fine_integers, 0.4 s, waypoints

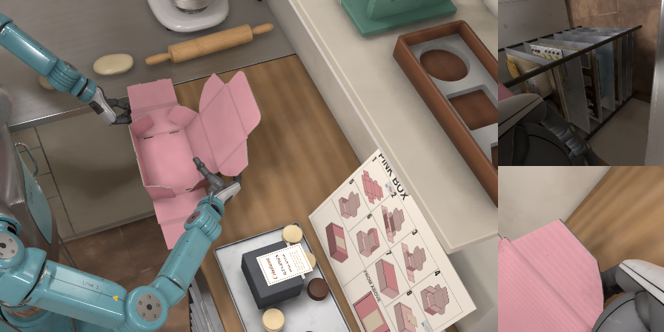R 576 2 991, 5 100 -4, 85 -6 -52, 93, tips 15 -16 121, 21 94 126, 5 90 125. L 426 308 915, 85 23 -48, 1 90 44, 0, tips 12 -47 122, 21 -48 124, 4 -51 125. Base. Camera 242 -851 2353, 25 50 -83, 93 -37 6
57605,238,99111,-14795,-7848,-8195,9302,1496,-1605,12125,2089,9385,12559,450,9009,12537,42622,30770,91514,2779,20910,4779,0,1227,-4722,12202,2087,-4762,12441,426,-5102,12495,0,0,0

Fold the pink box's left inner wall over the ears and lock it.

59192,627,99281,-14751,-6954,-8191,7572,1479,-113,12408,2102,8855,12547,448,8901,12535,42615,30754,91518,2787,20914,4768,0,1753,-6590,11280,1967,-3343,11722,487,-4255,12022,-10,0,0
